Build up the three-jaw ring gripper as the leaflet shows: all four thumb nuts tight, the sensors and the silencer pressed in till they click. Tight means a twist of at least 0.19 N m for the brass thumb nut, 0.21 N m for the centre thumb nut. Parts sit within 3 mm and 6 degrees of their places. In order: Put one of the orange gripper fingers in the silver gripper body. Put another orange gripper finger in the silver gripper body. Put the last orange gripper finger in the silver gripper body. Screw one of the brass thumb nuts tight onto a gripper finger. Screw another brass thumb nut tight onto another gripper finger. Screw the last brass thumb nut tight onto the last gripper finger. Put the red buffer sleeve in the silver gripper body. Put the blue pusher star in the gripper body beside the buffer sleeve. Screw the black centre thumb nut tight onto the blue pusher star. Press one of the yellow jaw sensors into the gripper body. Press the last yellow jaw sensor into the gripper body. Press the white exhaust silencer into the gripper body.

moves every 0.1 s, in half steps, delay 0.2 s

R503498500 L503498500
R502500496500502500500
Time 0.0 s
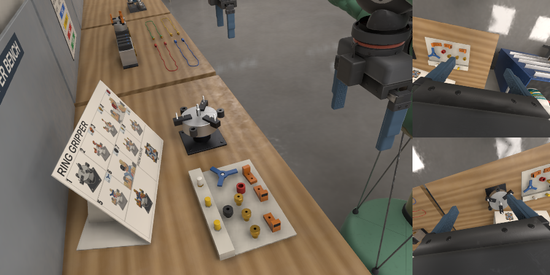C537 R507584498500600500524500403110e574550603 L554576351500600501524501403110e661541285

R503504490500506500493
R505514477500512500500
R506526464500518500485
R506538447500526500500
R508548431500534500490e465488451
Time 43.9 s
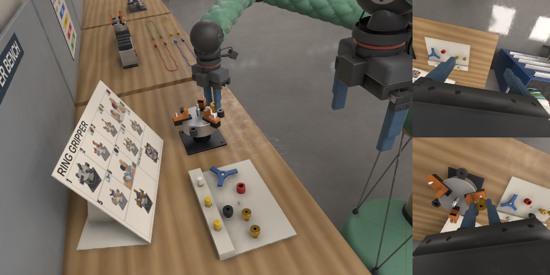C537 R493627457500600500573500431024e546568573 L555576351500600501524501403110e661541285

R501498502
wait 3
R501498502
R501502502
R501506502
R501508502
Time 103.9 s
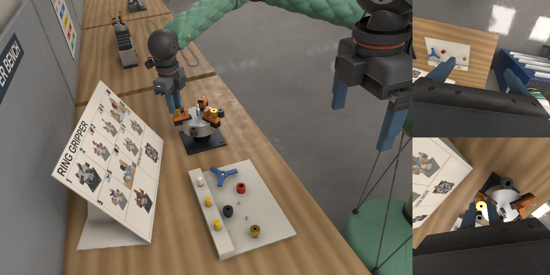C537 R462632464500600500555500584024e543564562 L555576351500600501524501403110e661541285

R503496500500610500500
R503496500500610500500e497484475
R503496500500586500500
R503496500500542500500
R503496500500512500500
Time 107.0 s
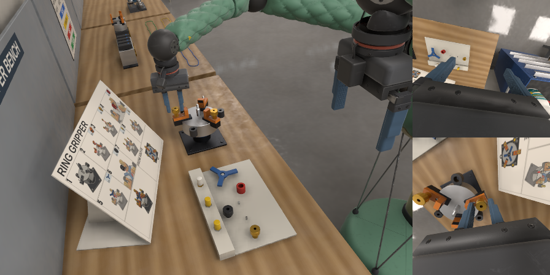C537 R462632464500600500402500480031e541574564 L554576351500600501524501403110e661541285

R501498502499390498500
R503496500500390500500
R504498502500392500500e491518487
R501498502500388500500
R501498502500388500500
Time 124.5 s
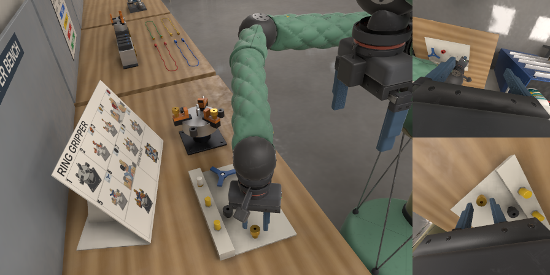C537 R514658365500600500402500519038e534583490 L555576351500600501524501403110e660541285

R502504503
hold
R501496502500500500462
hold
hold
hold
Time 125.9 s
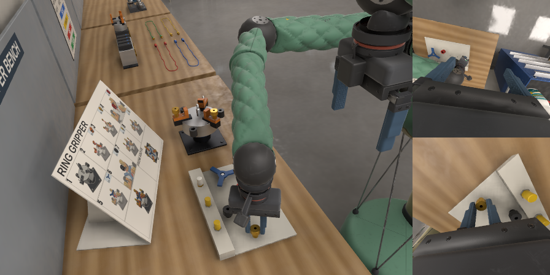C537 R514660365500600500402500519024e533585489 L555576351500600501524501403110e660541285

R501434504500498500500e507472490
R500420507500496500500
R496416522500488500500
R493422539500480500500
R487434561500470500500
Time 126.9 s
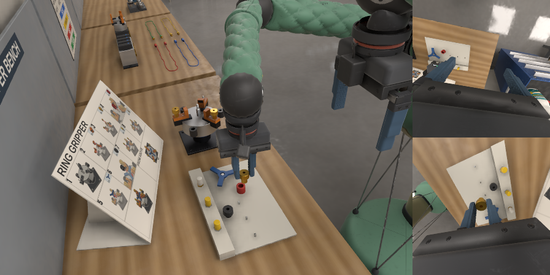C537 R509630386500600500402500478024e533571508 L555576351500600501524501403110e660541285

R471484626502430499500e503514598
R473482624502430499500e507518596
R473484622500432500500e510522594
R471484626500432500500e515520594
R471484626502432499500
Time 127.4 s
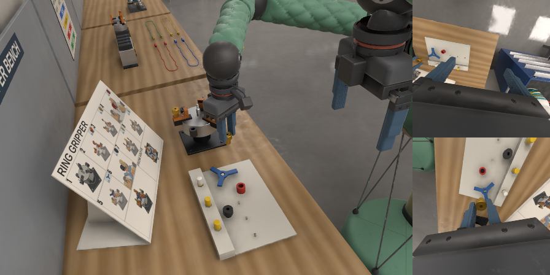C537 R501626419500600500435500424024e534573539 L555576351500600501524501403110e661541285

R473484624502430499500
R471484626500428500500
R473482624500432500500e528520581
R471482626500432500500e532518580
R474486619502434499500e530514567
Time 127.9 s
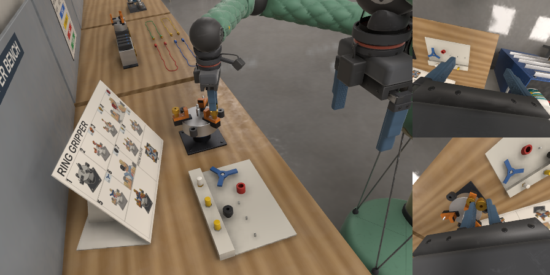C537 R493622453500600499495499400024e541578567 L555576351500600501524501403110e661541285

R477494607503440500500
R480500593501448502500
R484510575500458500500
R488516552500470500500
R494522533500480500500
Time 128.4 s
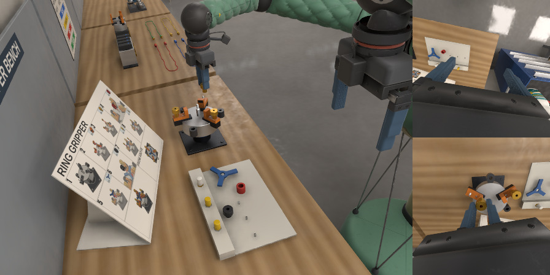C537 R486621481500600500549500413024e550582588 L555576351500600501524501403110e661541285

R497522517500490500500
R500518507
R501512502
R503506500
R503502500
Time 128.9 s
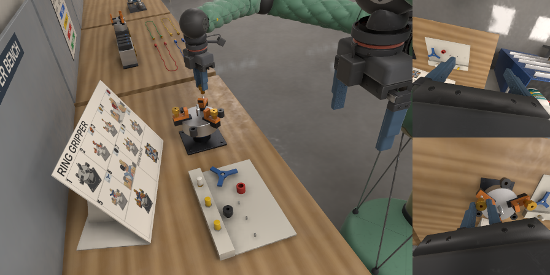C537 R484627488500600500559500420024e553586593 L554576351500600501524501403110e661541285

hold
hold
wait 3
R503496498
hold
hold
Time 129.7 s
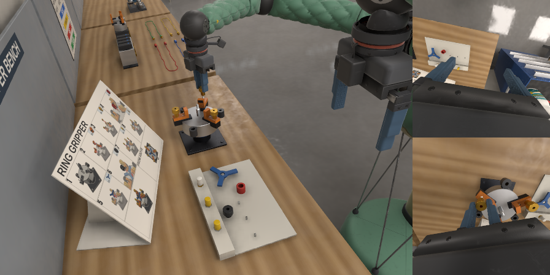C537 R484628488500600500559500419024e553587594 L554576351500600501524501403110e661541285

hold
R503498500
R503502500
R501506502
R500508500
R502508499
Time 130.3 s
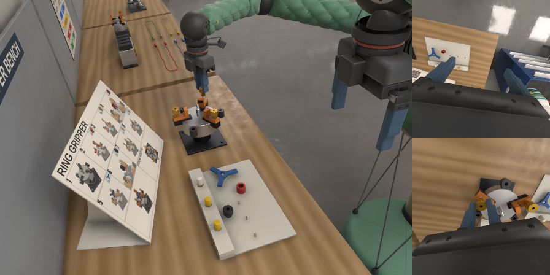C537 R484629488500600500559500419024e553587593 L555576351500600501524501403110e661541285

R503508500
R503506500e493502490
R503504500e493502490
R503500500e493502490
hold
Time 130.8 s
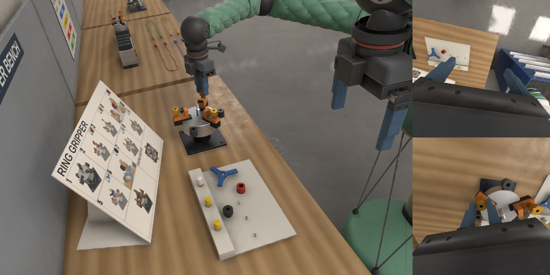C537 R484632488500600500559500419024e553588594 L554576351500600501524501403110e661541285

hold
R503500500500546500500
R503500500500592500500
R503500500500608500500e493498490
R503500500500612500500
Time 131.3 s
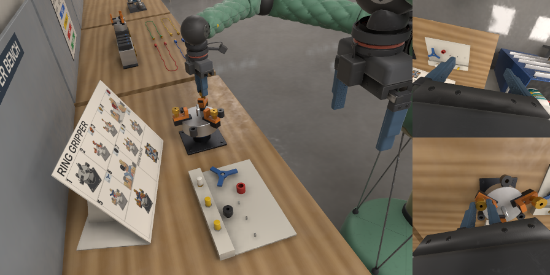C537 R484632488500600500539500408024e553587594 L555576351500600501524501403110e661541285

R503500500500614500500e495492489
R503500500500612500500
R503500500500612500500
R503500500500612500500e493496490
R503500500500612500500
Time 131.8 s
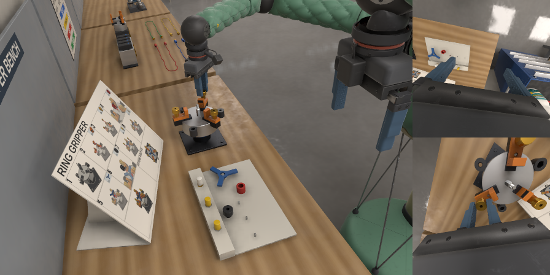C537 R484632488500600500441500419024e553585594 L555576351500600501524501403110e661541285

R503500500500610500500
R503500500500612500500e495492489
R503500500500612500500
R503500500500612500500
R503500500500610500500e492498489
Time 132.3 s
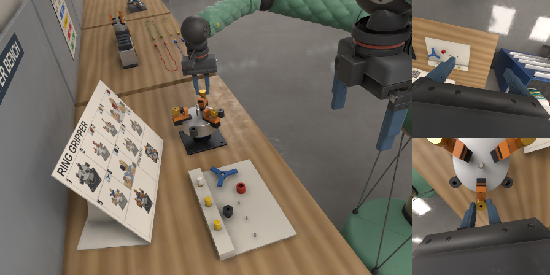C537 R484632488500600500401500512024e554583594 L555576351500600501524501403110e661541285

R503500500500612500500
R503500500500608500500e494490487
R503500500500610500500
R503500500500612500500
R503498500500612500500e494492487
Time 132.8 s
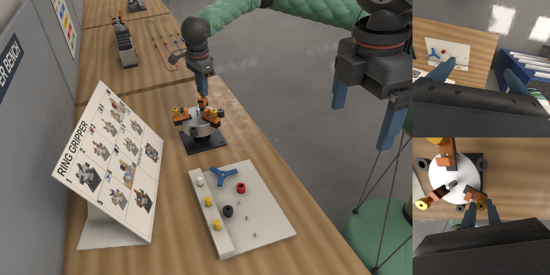C537 R484632488500600500460500592024e554580593 L555576351500600501524501403110e661541285

R503498500500612500500
R503498500500610500500
R503498500500610500500e494490487
R503498500500612500500
R503498500500610500500
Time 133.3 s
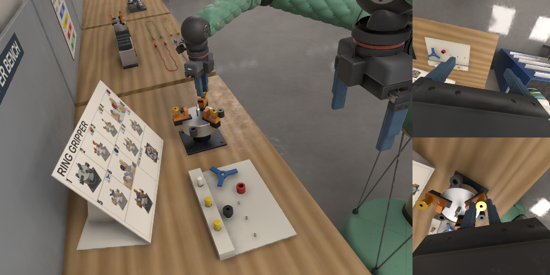C537 R484632488500600500560500580024e555578593 L554576351500600501524501403110e661541285

R503498500500610500500e494492487
R503496500500604500500
R503496500500564500500
R503496500500522500500
hold
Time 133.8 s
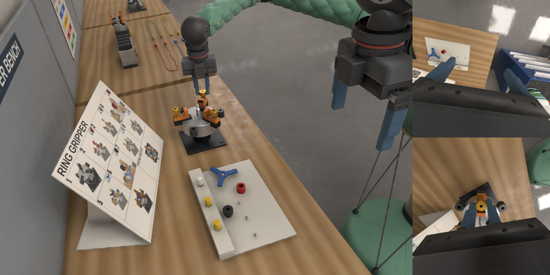C537 R484632488500600500600500496024e555574593 L554576351500600501524501403110e661541285

hold
R503498500500500500510
R503498500500500500507
hold
hold
R503496500500492500500
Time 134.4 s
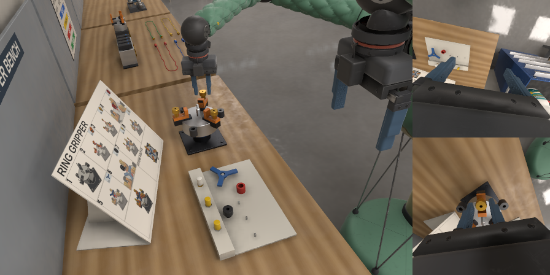C537 R484632488500600500600500492034e555574593 L555576351500600501524501403110e661541285

R503496500500454500500e492502489
R501498502500412500500
R501496502500394500500
R503498500500388500500
R503498500500388500500e490512490
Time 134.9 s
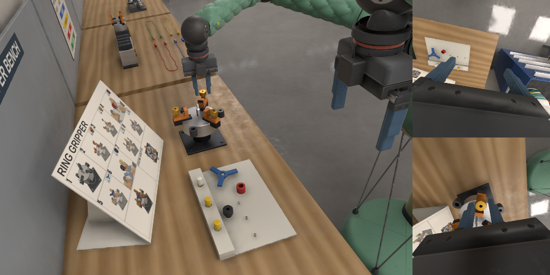C537 R484632488500600500597500525031e555574593 L555576351500600501524501403110e661541285

R501498502500390500500
R501496502500390500500
R503496500500390500500
R503496500498390501500e491510491
R503498500498390501500
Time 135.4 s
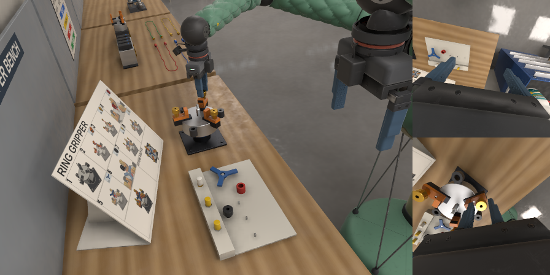C537 R484632488500600500526499597031e554578593 L555576351500600501524501403110e661541285

R503496500500390500500
R503498500500390500500
R501498502500388500500e490512490
R501498502500388500500
R503496500500388500500
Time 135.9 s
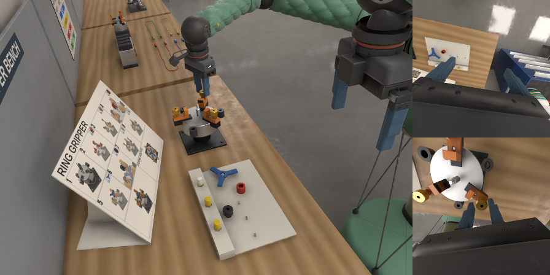C537 R484632487500600500431500572031e554582593 L555576351500600501524501403110e661541285

R503498500500388500500e491514491
R501496502500390500500
R501496502500390500500e490512490
R503498500500390500500
R503498500500390500500e492508489
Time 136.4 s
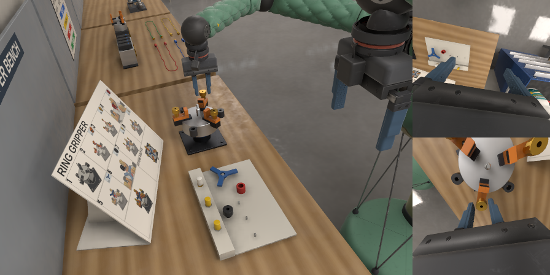C537 R484632488500600500403500475031e554584594 L555576351500600501524501403110e661541285

R503498500500388500500
R500496500500390500500
R501496502500390500500e490510490
R503498500500388500500
R503496500500390500500
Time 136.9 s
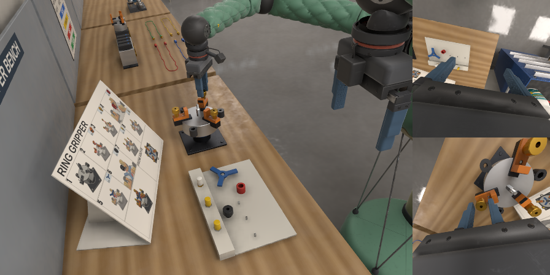C537 R484632487500600500473500404031e553586594 L554576351500600501524501403110e661541285

R503498500500396500500e492508489
R503498500500436500500
R503496500500478500500
hold
R501498502500500500469
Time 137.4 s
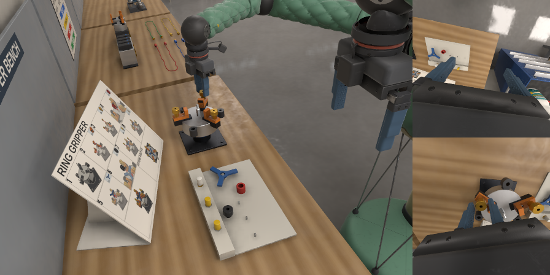C537 R484632488500600500558500419031e553587594 L554576351500600501524501403110e661542285

hold
hold
hold
R503498500500508500500
R503498500500548500500
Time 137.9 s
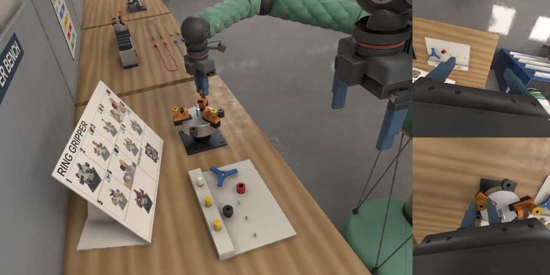C537 R484632488500600500560500420024e553587594 L555576351500600501524501403110e661541285

R503498500500588500500
R503498500500606500500
R503498500500612500500e493494490
R503498500500610500500
R503498500500610500500
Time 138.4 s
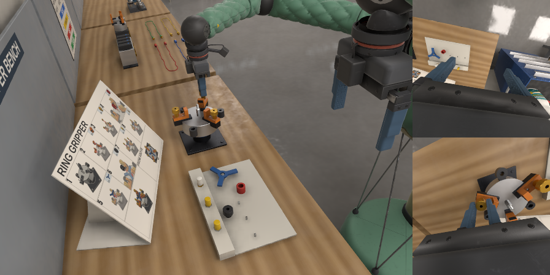C537 R484632488500600500509500400024e553587594 L554576351500600501524501403110e661541285

R503498500500610500500e494492487
R503498500500612500500
R503498500500610500500
R503498500500612500500e492498489
R503498500500612500500
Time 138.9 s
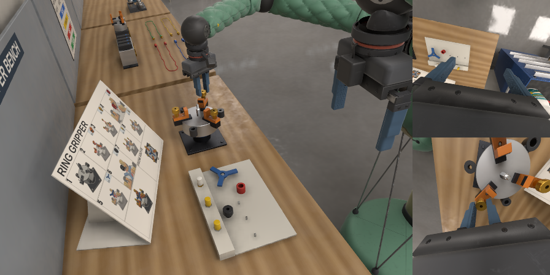C537 R484632488500600500419500442024e554584594 L555576351500600501524501403110e661541285

R503498500500612500500e494492487
R503496500500612500500
R503496500500612500500
R503496500500610500500e494490487
R503496500500610500500
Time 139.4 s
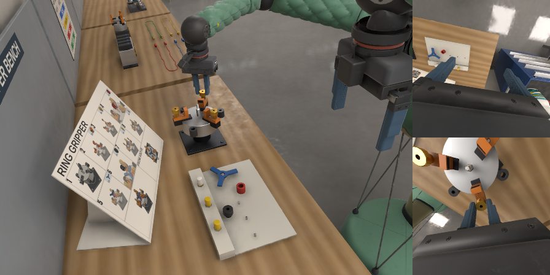C537 R484632488500600500409500542024e554582593 L555576351500600501524501403110e661541285

R503496500500610500500
R503496500500612500500e494490487
R503496500500610500500
R503496500500608500500
R503496500500610500500
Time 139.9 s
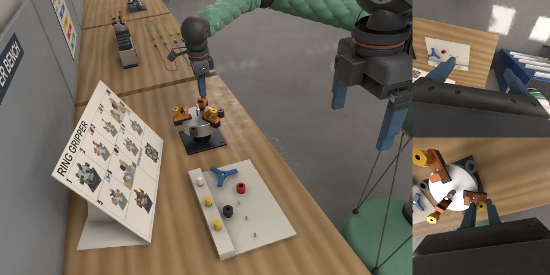C537 R484632488500600500491500600024e554579593 L554576351500600501524501403110e661541285

R504496499500610500500e494490487
R504496499500612500500
R504496499500612500500
R503496500500612500500e494490487
R503496500500604500500
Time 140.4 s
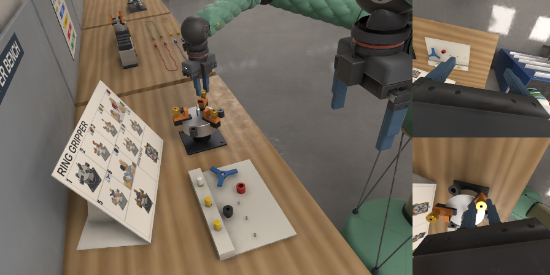C537 R484632488500600500581500559024e555576593 L554576352500600501524501403110e661541285

R503496500500564500500
R503496500500524500500
hold
hold
R502496499500500500510
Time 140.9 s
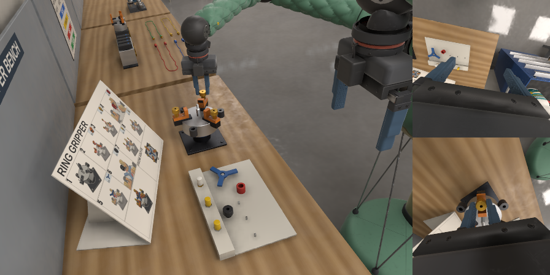C537 R484632488500600500600500492024e555574593 L555576351500600501524501403110e661541285

R502496499500500500508
hold
hold
R503498500500492500500
R503498500500454500500
R503498500500412500500e491510491
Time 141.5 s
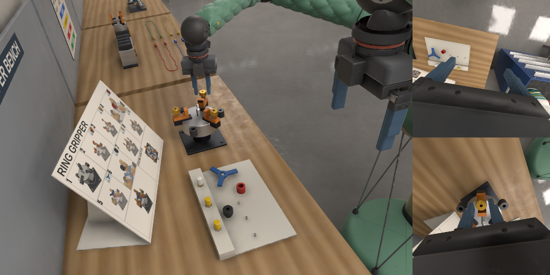C537 R484632487500600500600500492032e555574593 L555576351500600501524501403110e661541285

R501498502500392500500
R501496502500392500500
R503496500500388500500e491514491
R503496500500390500500
R503496500500388500500
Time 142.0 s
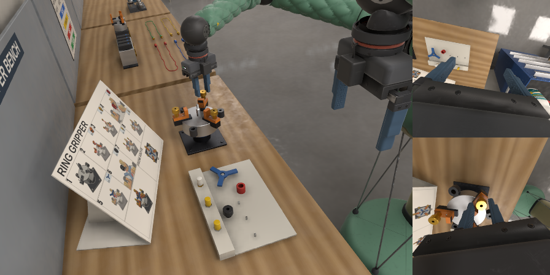C537 R484632487500600500572500570032e555577593 L554576351500600501524501403110e661541285

R501498502500388500500e490518493
R501498502500390500500
R503496500498390501500e491512491
R503498500500388500500
R503498500500388500500
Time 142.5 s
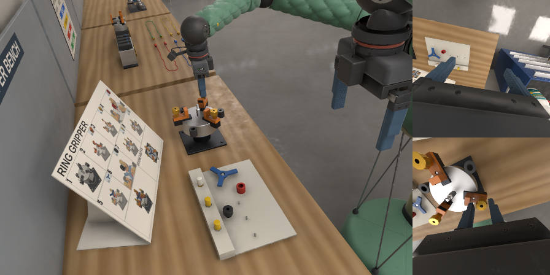C537 R484632487500600500475500597032e554580593 L554576351500600501524501403110e661541285

R503498500500388500500e491512491
R501496502500390500500
R501496502500390500500
R503498500500390500500e491512491
R503498500500390500500
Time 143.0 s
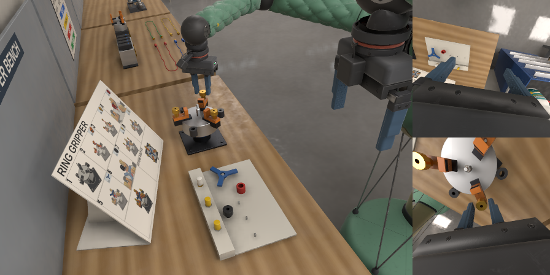C537 R484632487500600500404500527032e554582593 L555576351500600501524501403110e661541285

R503496500500388500500
R501498502499390498500e491514491
R501498502500388500500
R503498500500388500500
R503498500500388500500e492508489
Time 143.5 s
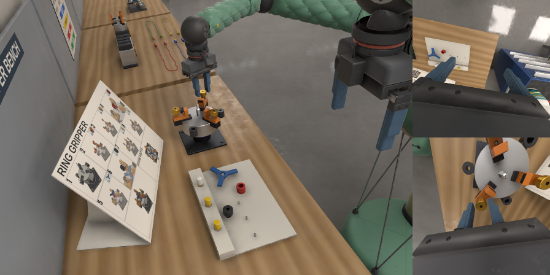C537 R484632487500600500428500431032e553585594 L554576351500600501524501403110e661541285

R501496502500388500500
R503494500500390500500
R503496500500388500500e491512491
R503498500500398500500
R503498500500438500500
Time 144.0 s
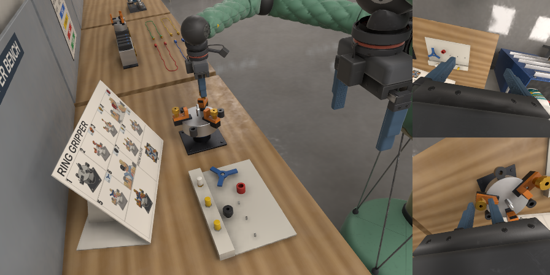C537 R484632487500600500525500403032e553587594 L554576351500600501524501403110e661541285

R503498500500478500500
hold
R501496502500500500468
hold
hold
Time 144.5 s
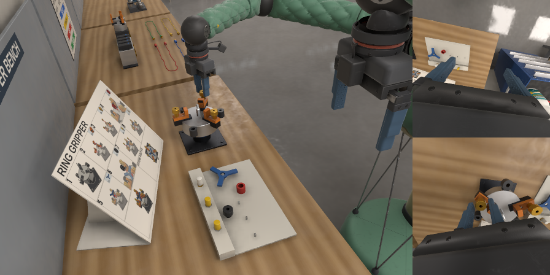C537 R484632487500600500560500420032e553588594 L554576351500600501524501403110e661541285

hold
R503498500500508500500
R503498500500546500500
R503498500500588500500e495492489
R503498500500606500500
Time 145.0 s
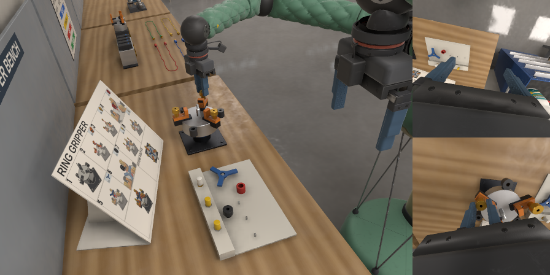C537 R484632488500600500554500416024e553588594 L554576351500600501524501403110e661541285

R503498500500610500500
R503498500500612500500
R503498500500612500500e493494490
R503498500500610500500
R503498500500612500500
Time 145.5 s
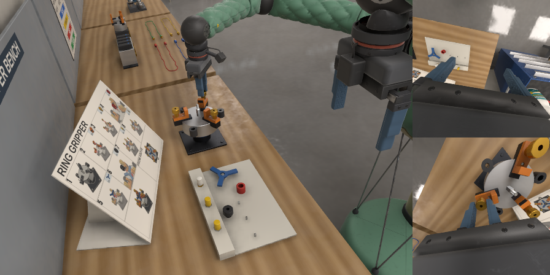C537 R484632488500600500458500409024e553586594 L554576351500600501524501403110e661541285

R503498500500610500500e494492487
R503496500500612500500
R503496500500612500500
R503496500500610500500e494492487
R503496500500608500500
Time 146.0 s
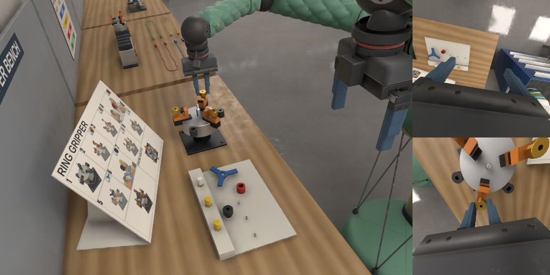C537 R484632488500600500400500491024e554583594 L554576351500600501524501403110e661541285

R503496500500610500500
R503496500500610500500
R503496500500612500500e494488487
R503496500500610500500
R503496500500610500500
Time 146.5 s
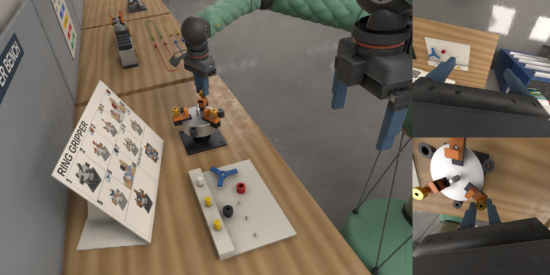C537 R484632488500600500442500582024e554582594 L554576351500600501524501403110e661541285

R503496500500610500500
R503496500500612500500e494490487
R503496500500612500500
R503496500500610500500
R503496500500612500500e494490487
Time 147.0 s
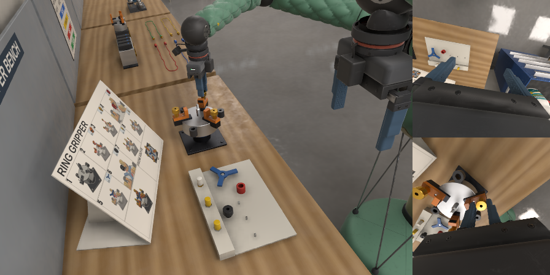C537 R484632488500600500541500591024e555578593 L554576351500600501524501403110e661541285

R503496500500610500500
R503496500500612500500
R503496500500602500500e494492487
R503496500500564500500
hold
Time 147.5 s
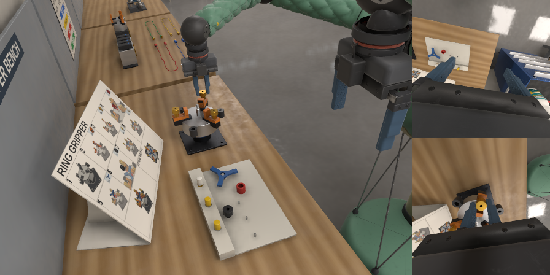C537 R484632488500600500599500511024e555575593 L554576351500600501524501403110e661541285

hold
R503496500500500500500
R503496500500500500510
R503496500500500500507
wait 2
R503496500500492500500
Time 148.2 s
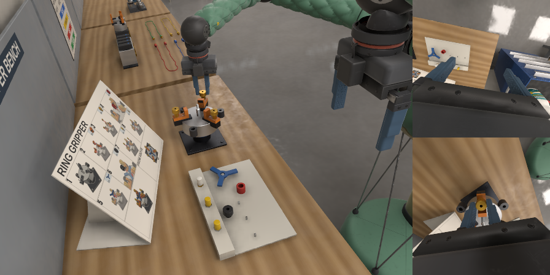C537 R484632488500600500600500492028e555574593 L554576351500600501524501403110e661541285

R502498499500454500500
R502498499500412500500
R501498502500392500500e491512491
R501496502500392500500
R503496500500390500500
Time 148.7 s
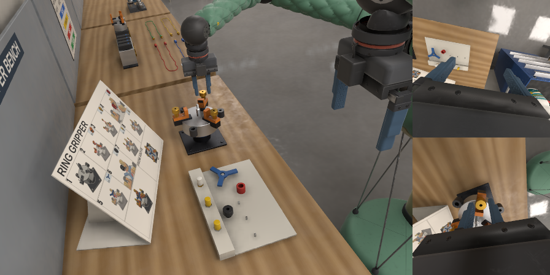C537 R484632487500600500596500526031e555576593 L555576351500600501524501403110e661541285

R503498500500390500500e490518493
R501498502498390501500
R503498500498388501500e491512491
R503498500500388500500
R503496500500388500500
